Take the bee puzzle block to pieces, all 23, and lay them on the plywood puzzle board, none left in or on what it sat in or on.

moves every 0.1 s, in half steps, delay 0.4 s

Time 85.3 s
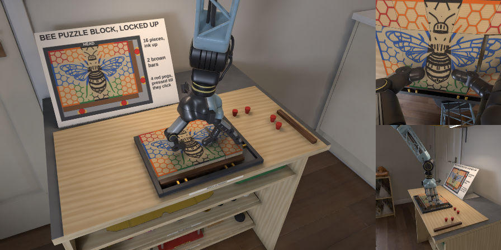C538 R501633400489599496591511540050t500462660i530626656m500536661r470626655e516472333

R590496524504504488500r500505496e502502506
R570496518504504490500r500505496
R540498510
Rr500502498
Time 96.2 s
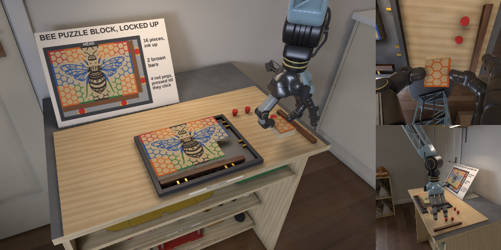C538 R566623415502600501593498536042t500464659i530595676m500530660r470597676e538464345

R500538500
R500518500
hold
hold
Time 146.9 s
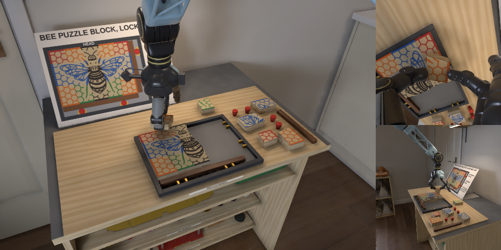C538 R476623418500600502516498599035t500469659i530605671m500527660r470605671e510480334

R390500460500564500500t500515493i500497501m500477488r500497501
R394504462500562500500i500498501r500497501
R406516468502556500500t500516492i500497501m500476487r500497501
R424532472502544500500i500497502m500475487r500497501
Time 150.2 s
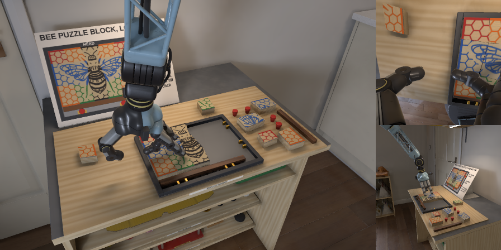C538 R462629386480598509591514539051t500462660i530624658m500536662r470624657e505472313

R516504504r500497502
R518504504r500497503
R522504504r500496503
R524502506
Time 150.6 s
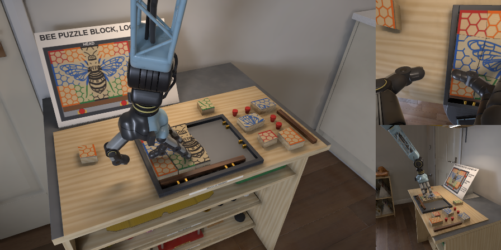C538 R465632386482598509591513540051t500462660i530625657m500536662r470627655e505473314

R520500506r500496504
R512498506r500496504
R510492504
R518482504498500502500r500497503
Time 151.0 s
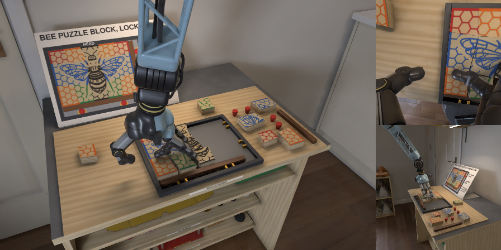C538 R469632386482598509591513540051t500462660i530625657m500536662r470626655e507472316

R536478506496500498500
R564488512496500492500r500501499
R586502514494500488500r500502498
R600508514494500486500
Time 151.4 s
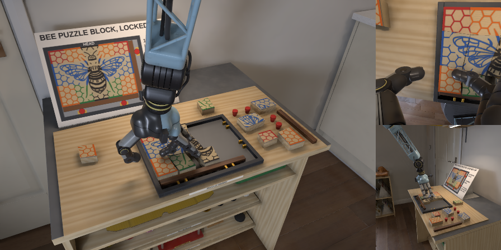C538 R472631387482598509591513540051t500462660i530625657m500536662r470623658e509470317

R604504514492500484500r500504496e500504510
R602502514492498484500
R594504514494498484500
R578504514496500486500r500505496
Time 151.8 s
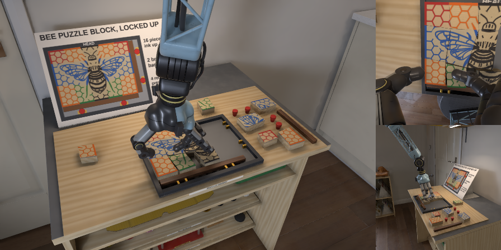C538 R483629389486599507591510539051t500462660i530625657m500536662r470621660e512468318

R556500510496500490500
R528500504r500503497
hold
hold
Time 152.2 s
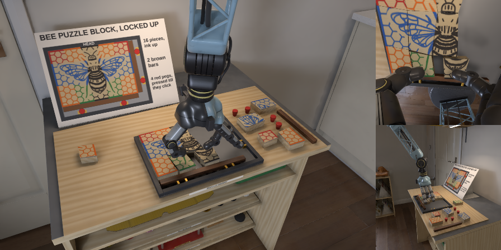C538 R504630392496600502592503540051t500462660i530625657m500536662r470622660e513468322

hold
R500520500
R502536500500498500500
R502536500
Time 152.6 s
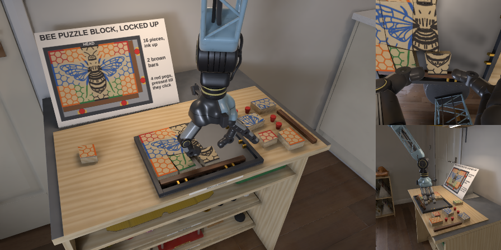C538 R511630393500600500592500540051t500462660i530625657m500536662r470625656e513469323

R500520502500498500500
R500508500
hold
hold
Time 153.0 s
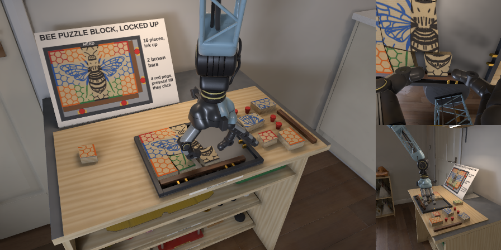C538 R511633393501600500591499540051t500462660i530625657m500536662r470625656e512471325

Rt500502498m500498498
Rt500505498m500495498
hold
Rm500496499
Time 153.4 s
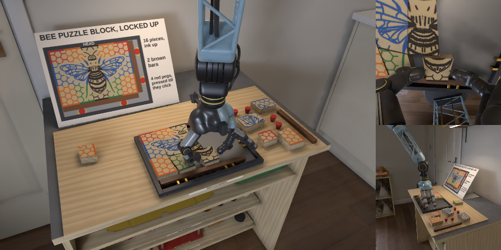C538 R511636393501600500591499541051t500462660i530625657m500536662r470625656e512472327

Rt500498501m500499499r500499501
Rt500500501i500498502m500494498r500497503
Ri500495504r500495505
Rt500502499i500494505r500495504
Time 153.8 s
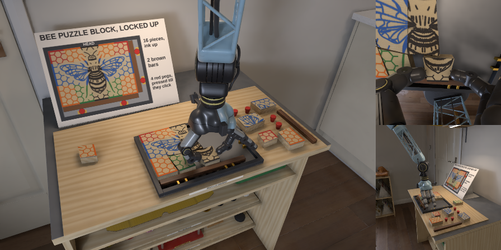C538 R511636393501600500591499541044t500465658i530625657m500533661r470625656e512472327

Rt500503498i500495504r500497502
Ri500497503
Rt500504498i500497503m500495499r500503498
Ri500496503m500494498r500503497
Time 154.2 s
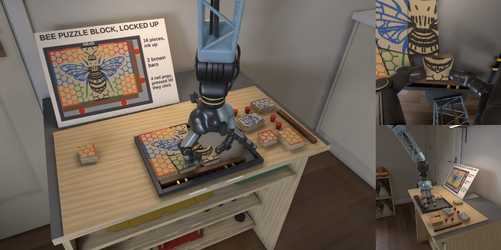C538 R511636393501600500591499541043t500464659i530621660m500530660r470622659e512472327

R502500500t500505498i500500499m500493498
R502498500i500501499m500492498r500502498
R502496500t500506497i500497502m500492497r500503498
R502496500i500494504m500491497
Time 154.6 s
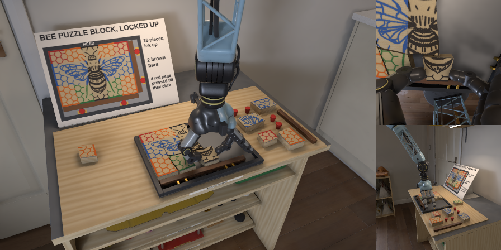C538 R511636393501600500591499541043t500464658i530618663m500530660r470616665e512472326

R502492500t500507497m500490496r500503498
R502484500i500496503m500489496
R500472498
R498462498t500508496i500497502m500487495r500499500
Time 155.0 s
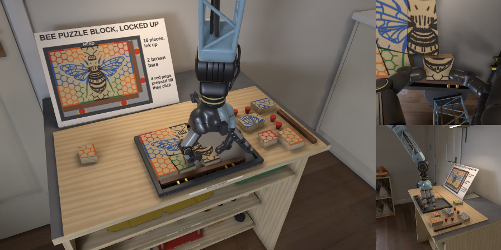C538 R511636393501600500591499541043t500464658i530615665m500530660r470614666e512472326

R490454496
R480450490t500509496i500497502m500486494r500498502
R454460472i500497502m500485494r500493504
R420480452500500498500t500510496i500497502m500484494r500493505e466500432
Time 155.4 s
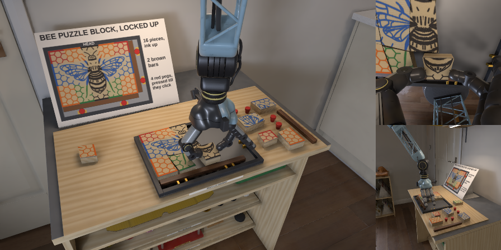C538 R512632393501600500591499541043t500465658i530610668m500530660r470616664e513470325

R396498442m500483493e452516426
R388502440t500511495i500498501m500482492r500494503
R392498446502500498500
R394496448t500512495i500497501m500481492r500496502
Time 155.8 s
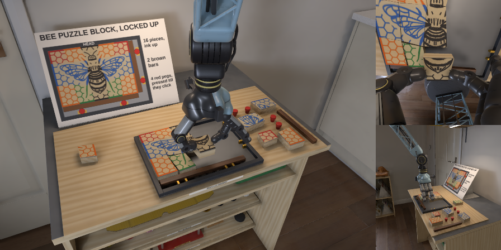C538 R505623390500600500591499541043t500465658i530607670m500530660r470611668e514465317

R392500448i500497502m500480491r500497502
R392500450500502500500t500513494i500496502r500496502
R394498448t500514494m500479490r500496502
R392498442e466530442
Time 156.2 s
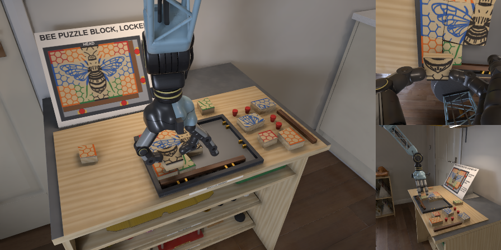C538 R484623378502600501591497541043t500465658i530604672m500530660r470604672e505468303

R398504442500500500500i500497501m500477489r500497501e468534448
R410520450e468540460
R436540466t500515493i500497501m500476489r500497502
R470556484
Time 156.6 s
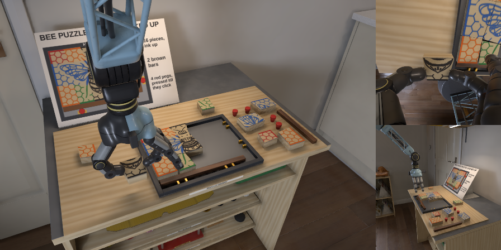C538 R462623367503600502592497540043t500465658i530600674m500530660r470600674e498474292

R496560496
R506552502i500499501r500498501
R504534502
hold
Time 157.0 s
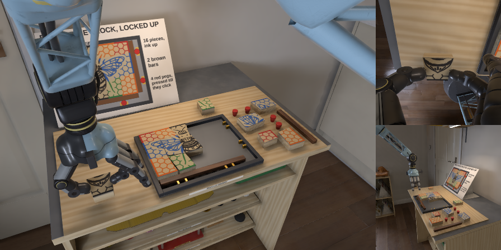C538 R446628358504600502592496540043t500465658i530596675m500530660r470597675e491482283

hold
hold
R502502502t500512496i500499500m500482492
Rt500504499i500499500m500493498
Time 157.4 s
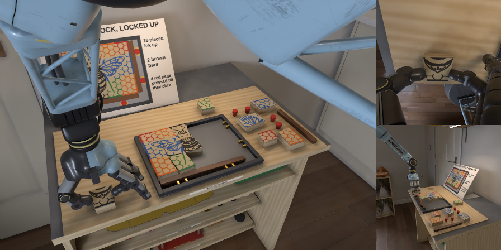C538 R446637358503600501592496540043t500465658i530596676m500530660r470595676e488488286

Rt500500501i500501500m500500501
R502498502t500499500i500501500m500501500
R502482502t500499501m500502500
R504462508t500499502
R514452536502500506500t500498504i500502499m500503500r500502499
R528460570504500512500t500498503i500515492m500505502r500515492
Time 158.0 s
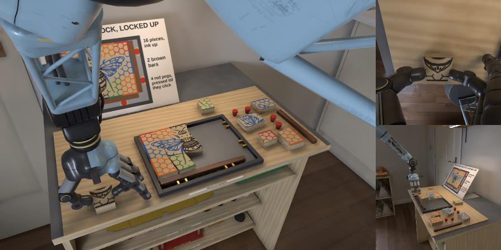C538 R446637358503600501592497540043t500464659i530596676m500530661r470595676e488488286

R540474598506500516500t500499500i500520488r500517491
R542484606506500518500i500520487r500516490
R542494610506502520500t500500498i500514490m500501500r500514490e538478594
R540500612506502520500i500510492r500512491e540484598
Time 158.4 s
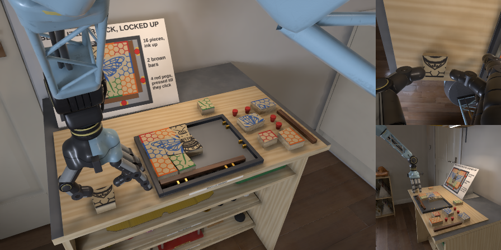C538 R448630363501600503592498540047t500462661i530597676m500533661r470596676e490484287

R536508594506502518500i500506495r500510492e538492588
R526512568504502514500
R514518536i500503497
R504522514502500504500
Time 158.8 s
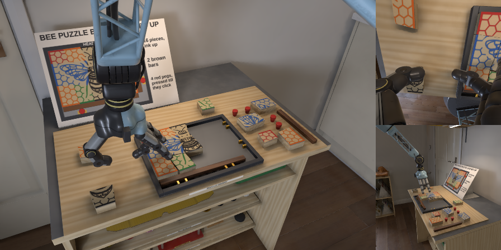C538 R456627384488599506592508539051t500462661i530620661m500536662r470617663e498478303

R504520500
R510510502i500503497r500499501
R516506504r500498501
R516504504
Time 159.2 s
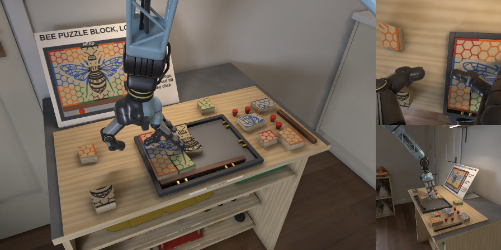C538 R460630396481598508591514539051t500462660i530623658m500536662r470624657e503477317

R518504504
R520504504r500496503
R522506506r500496503
R522506506r500496503
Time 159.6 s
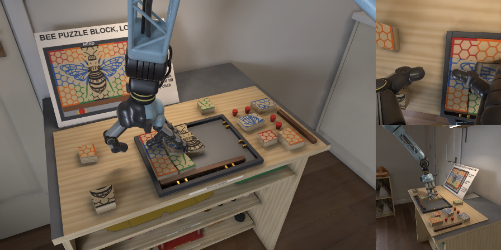C538 R462631397482598509591513539051t500462660i530622660m500536662r470626656e503478318

R516504504r500504496
R510498502r500506494
R514490502498500506500r500507492
R528482506496500502500r500507493
